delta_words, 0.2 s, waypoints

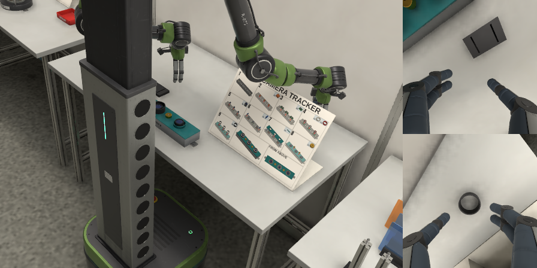R 536 1042 1421, -1 100 0, 0 0 -100, 73, tips 0 -46 145, 12 44 147, -12 45 146. L -27 1022 1639, 0 100 0, -15 0 99, 64, tips 0 41 145, 12 -40 147, -12 -40 146. Base. Camera 1123, 5 63 77, 100 -8 0

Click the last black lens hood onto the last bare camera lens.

R down 7 tipaway 0 close 1t500500500i500500500m500501500 L left 1 open 1i500500500m500500500 B500500500
